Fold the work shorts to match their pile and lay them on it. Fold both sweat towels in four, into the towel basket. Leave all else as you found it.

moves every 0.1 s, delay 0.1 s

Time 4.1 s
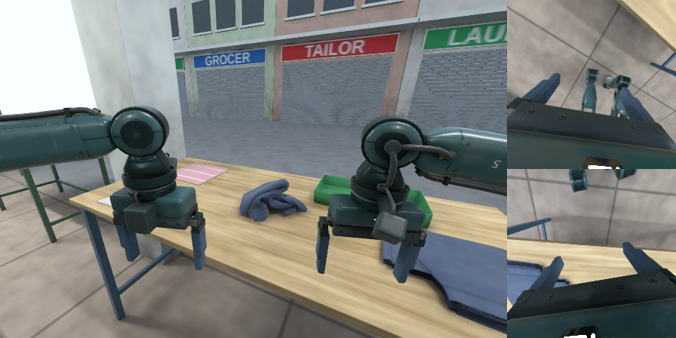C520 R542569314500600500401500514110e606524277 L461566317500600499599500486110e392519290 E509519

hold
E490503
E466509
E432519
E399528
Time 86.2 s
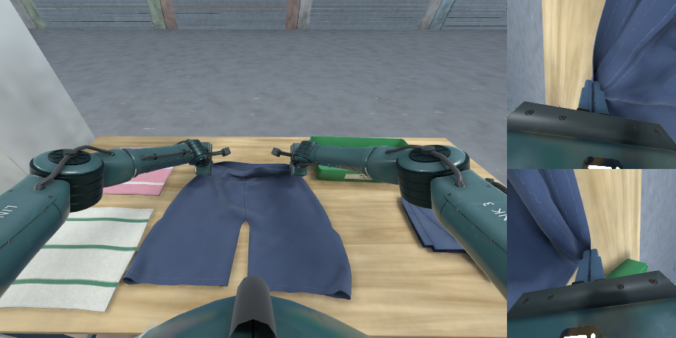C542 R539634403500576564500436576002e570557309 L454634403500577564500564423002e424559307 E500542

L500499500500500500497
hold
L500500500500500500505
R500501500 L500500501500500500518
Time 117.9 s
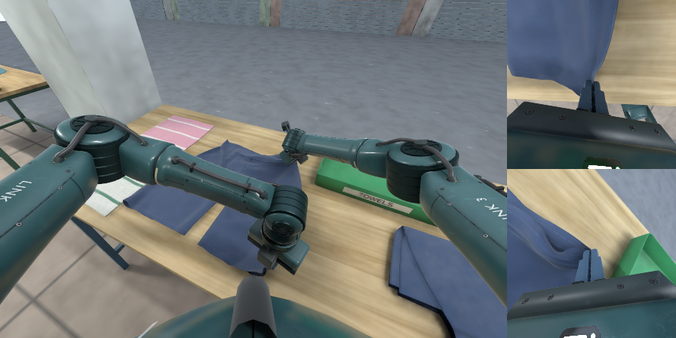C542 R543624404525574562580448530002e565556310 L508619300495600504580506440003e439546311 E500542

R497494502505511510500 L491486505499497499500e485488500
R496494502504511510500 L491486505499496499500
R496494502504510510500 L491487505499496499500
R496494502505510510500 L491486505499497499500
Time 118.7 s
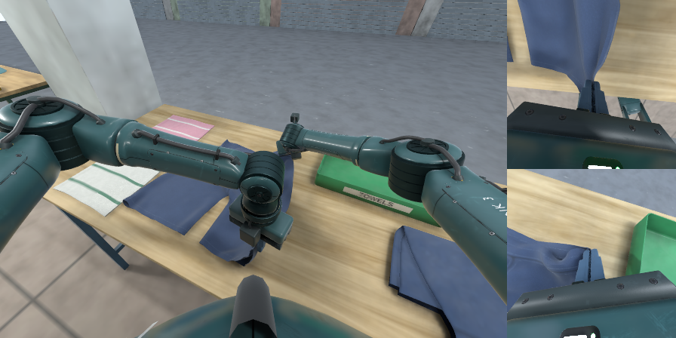C542 R540618405523573564596473496002e566555310 L500607304499600501585502448003e428539310 E500542

R496494502505510510500 L491487505499497499500
R497495501504508508500 L493489504499498500500
R499497501503506506500 L495492503499498500500
L497495501
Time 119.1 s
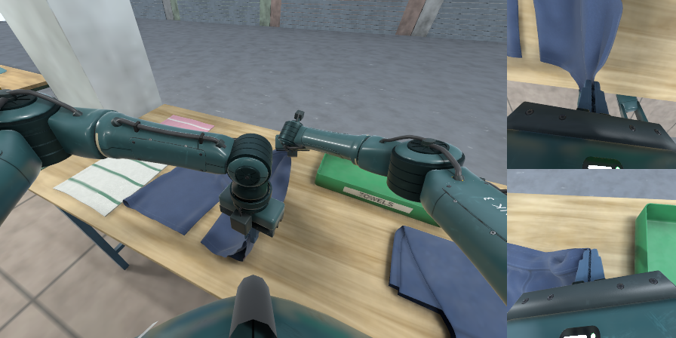C542 R539616406523572566597487481002e566555310 L497602306500600500587500451003e423536309 E500542

hold
R500500500
hold
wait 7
L500500500 B500501500
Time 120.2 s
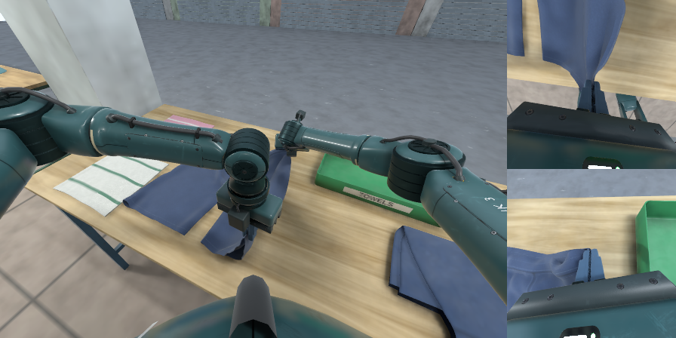C542 R538616406522571566597490478002e566555310 L496601307500600499588500453003e422536309 E500542

B501503499
B502506499
B504510498
B505514497
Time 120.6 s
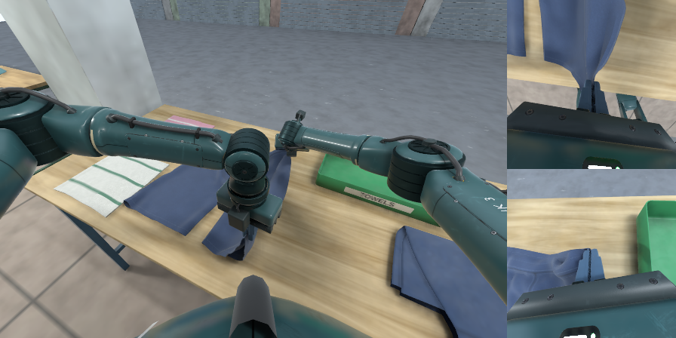C542 R538616406522571566597490478002e567555310 L496601307500600499588500453003e422536309 E500542

R499500500500501500500 B506517496
B507519496
B509522495
B510526494
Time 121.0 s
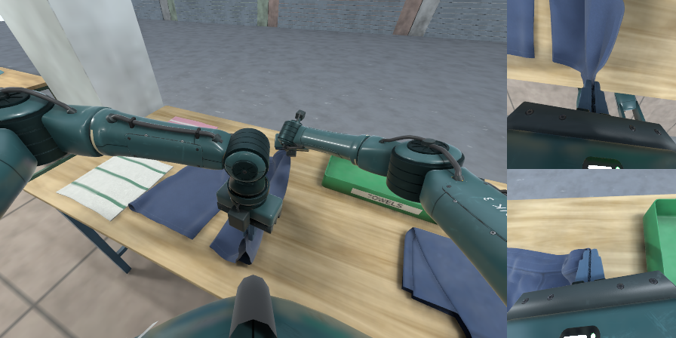C542 R538616406523571566597490478002e567555309 L496601307500600499588500453003e423536308 E500542

B510528493
B511531493
B512533493
B513535493
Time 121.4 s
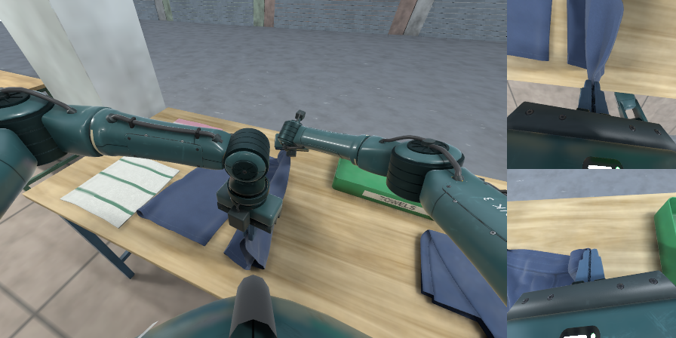C542 R538616406523571566597490478002e567555309 L496601307500600499588500453003e423536308 E500542

B513536492
B514538491
B514538491
B515539491
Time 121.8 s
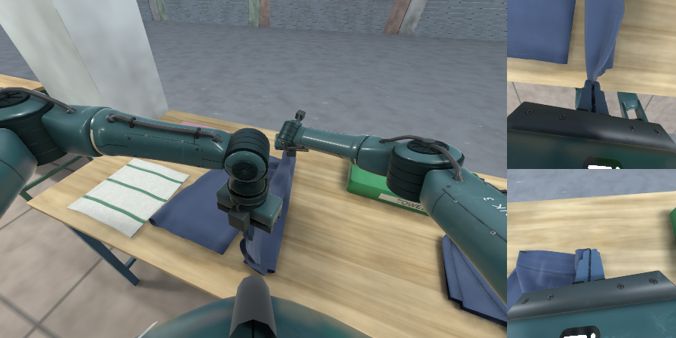C542 R538616406523571566597490478002e568555309 L496601307500600499588500453003e424536308 E500542

B515540491
B515541491
B515540491
B515540491
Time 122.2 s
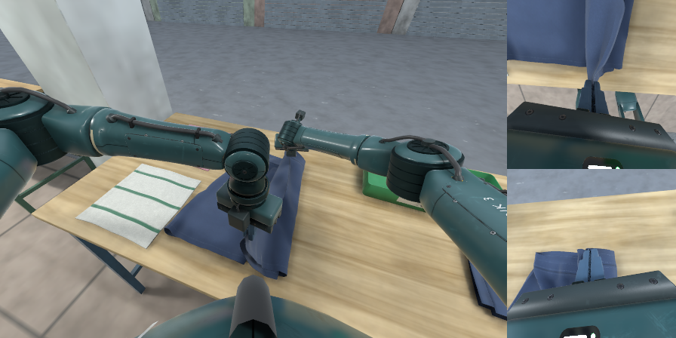C542 R538616406523572566597490478002e568555309 L496601307500600499588500453003e424536308 E500542

B515539492
B514538492
B513536492
B513535492
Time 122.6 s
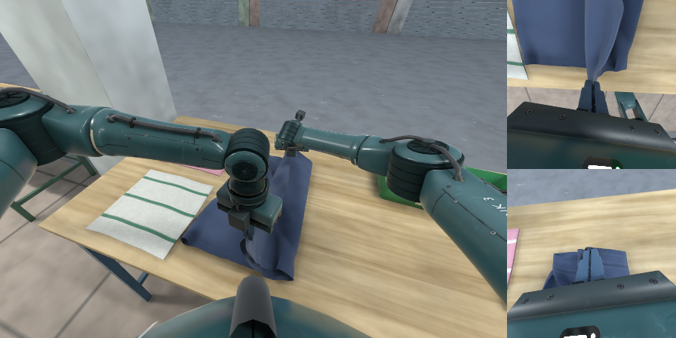C542 R538616406523572566597490478002e568555309 L496601307500600499588500453003e424536308 E500542

B513533492
B512531493
B511529493
B510527494
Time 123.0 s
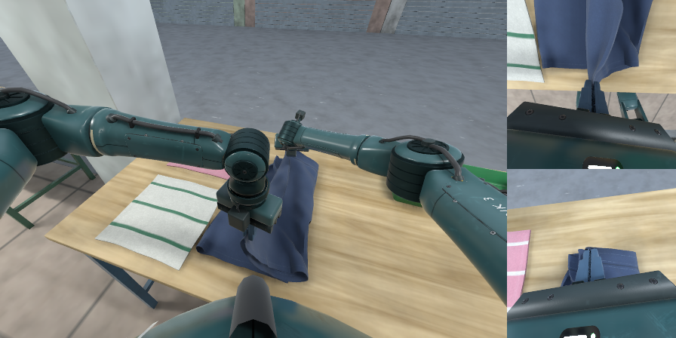C542 R538616406523572566597490478002e567555309 L496601307500600499588500453003e423536308 E500542

B508524495
B507521496
B507518496
B506515496
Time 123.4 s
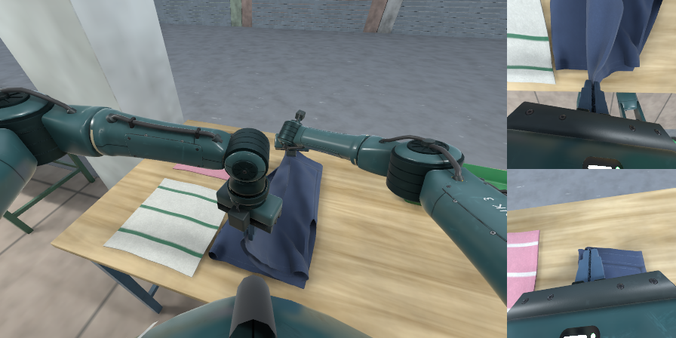C542 R538616406523571566597490478002e567555309 L496601307500600499588500453003e423536308 E500542

B504512497
B503508498
B502505499
hold
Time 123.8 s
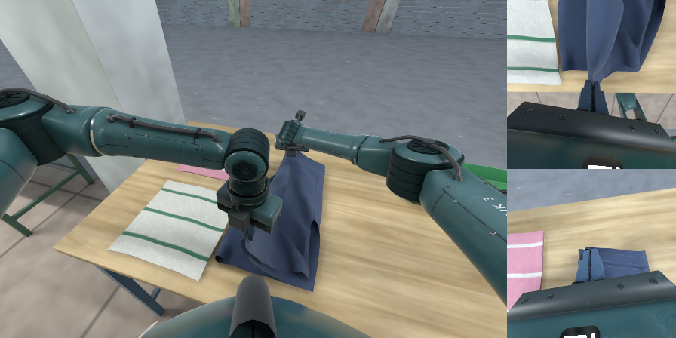C542 R538616406523571566597490478002e566555310 L496601307500600499588500453003e422536309 E500542

hold
hold
hold
hold
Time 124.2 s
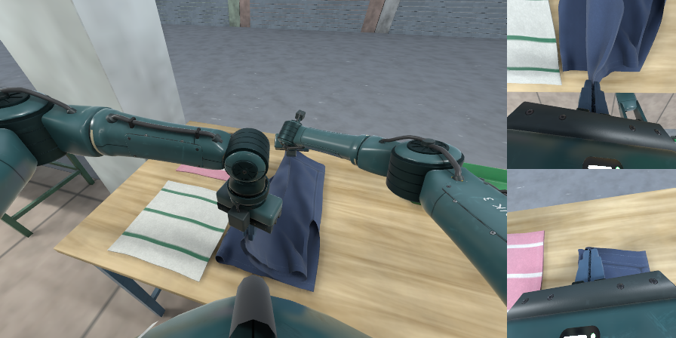C542 R538616406523572566597490478002e566555310 L496601307500600499588500453003e422536309 E500542

R499501500501502502500 L499502501500499499500
R499502500501504505500 L498504501
R498503501502507509500 L495506501499498498500
R499503502503509511500 L494507502499497498500
R498503502503510512500 L494508502499496497500
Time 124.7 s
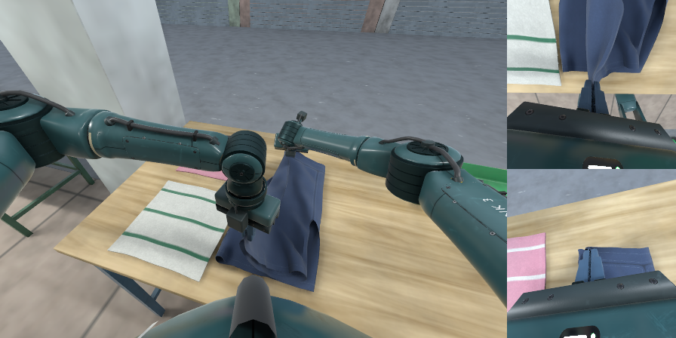C542 R538616406522572566596497472002e566556310 L495602307501600499589498454003e420537308 E500542

R498503502503510512500 L495509502499496497500
R498504501503509512500 L494509503498496497500
R498504501503509511500 L494509503498497497500
R498504502503510511500 L494508502499497497500
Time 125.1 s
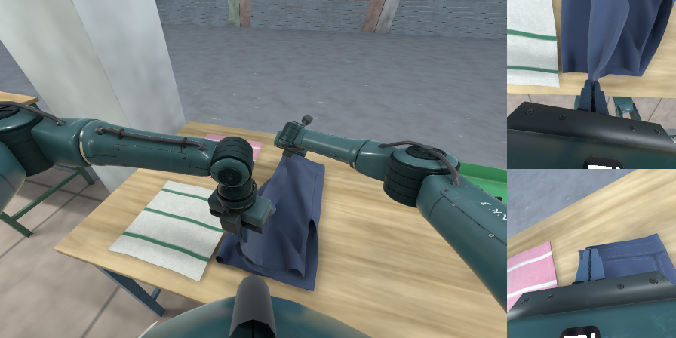C542 R537618406518573566590514459002e566558309 L492606308506600497591494459003e416540307 E500542

R497503502503510512500 L494508502499497497500
R497503501503509512500 L494509503499496497500
R499504501503509512500 L494509502499496498500
R498504502503509512500 L495508502499497498500
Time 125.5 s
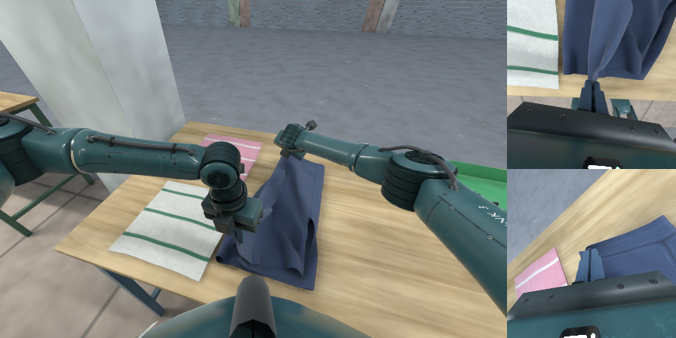C542 R536620407516573567580531448002e566560309 L490609309510599496593489464003e411543305 E500542

R498504502503510512500 L495508502499497497500
R498504502503510512500 L494509503499496497500
R498504501503510512500 L494509502499496497500
R498503501503510512500 L495509502499497497500
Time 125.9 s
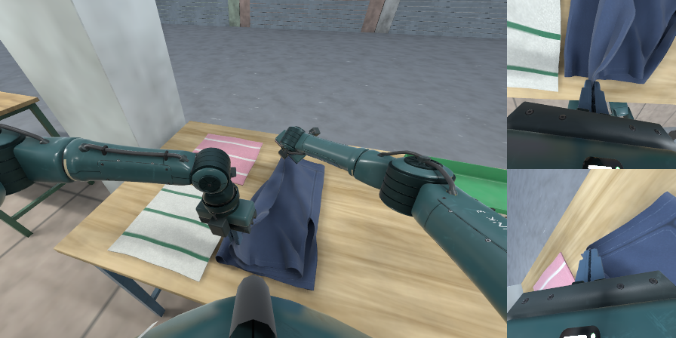C542 R535621407513572568565546440002e566563308 L488613310514599495594485469003e407546303 E500542

R499504502502510511500 L495510502499498497500
R499505502502510510500 L495512503499498497500
R499505502502511510500 L496512503499498496500
R500505502502511511500 L496512502498498496500
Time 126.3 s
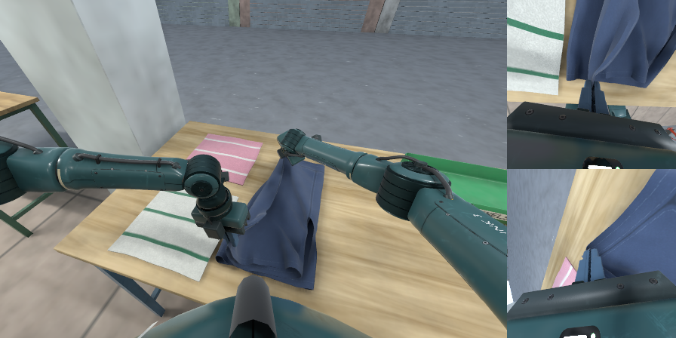C542 R535623408511571569547557433002e565565307 L485617311519598495594481473003e403549301 E500542

R500505502502511511500 L496513502498498496500
R499506501501511510500 L496513502498498496500
R498505502501511510500 L495513502498498497500
R499505502502512511500 L495512502498498497500e494505495
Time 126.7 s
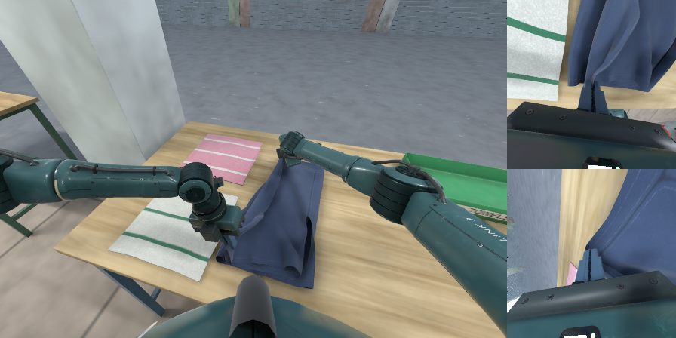C542 R534626409511572569526565428002e562567307 L484623312524597493594474476003e400553298 E500542

R500505502502512511500 L496513502499498496500e494504495
R500505501502511510500 L497513502499498496500e493506494
R500505502502510510500 L496512502499498497500
R500504502501509508500 L497509502498498497500
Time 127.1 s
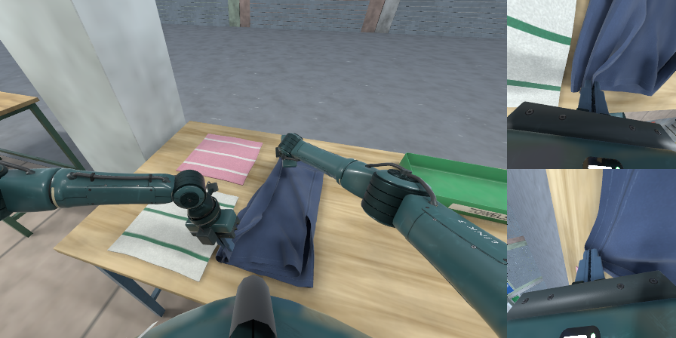C542 R534628409512571569504569428002e559569306 L482628313530595491593469479003e397555296 E500542

R500503501501507506500 L498507501
R499501500501504503500 L499504500
hold
R500500501
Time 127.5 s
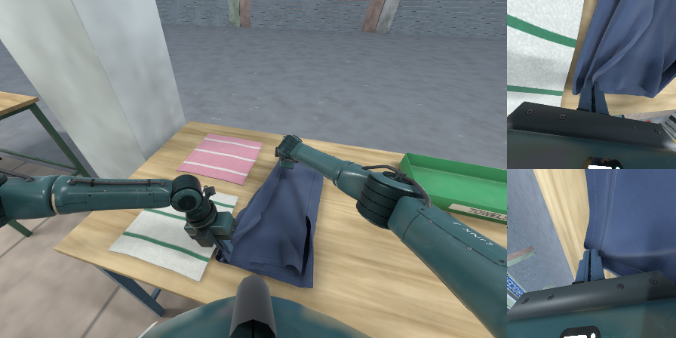C542 R534629409513571569490570429002e558570306 L481632313532594490592466481003e396558295 E500542

hold
hold
hold
hold
R501500500500500500507 L499500501500500499506
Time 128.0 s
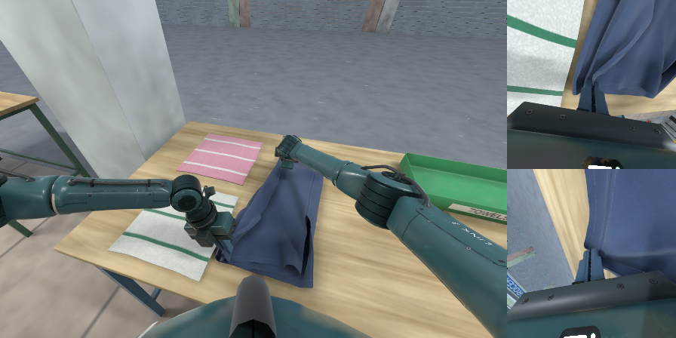C542 R534629410513571569490570429002e557569306 L481632313532594490592466481003e396558295 E500542

R501499500500500500521 L498498501500500499520
R501494498 L496494502
R501488495500500500514 L493488503500500500516
R506480491 L490482505
